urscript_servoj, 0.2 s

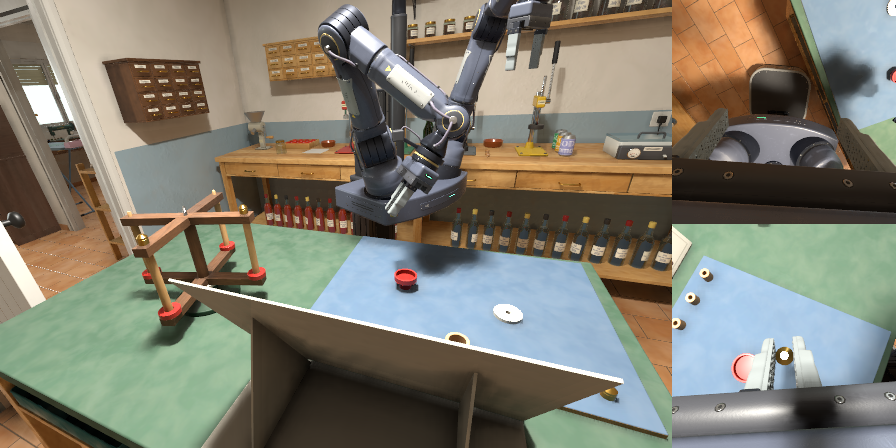R joints 38 18 37 120 -59 83 -26, 299 -378 181, -30 -49 -82, -85 53 0, 17. L joints -46 27 2 60 -15 108 45, 378 -8 469, 0 0 -100, 0 -100 0, 110. Torso joints 594. Base. Camera 766 -880 459, -74 53 -42, 61 79 -7
servoj([0.6562, 0.3067, 0.6380, 2.0965, -1.0225, 1.4447, -0.4571]) # right
rq_move(216) # right
servoj([-0.7988, 0.4674, 0.0378, 1.0416, -0.2621, 1.8886, 0.7847]) # left
rq_move(0) # left
set_torso([0.594])
set_base([0.000, 0.000, 0.0000])

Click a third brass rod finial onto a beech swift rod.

servoj([0.7799, 0.1560, 0.5897, 2.1480, -0.9983, 1.3573, -0.5865]) # right
rq_move(254) # right
set_base([0.000, 0.000, 0.0001])
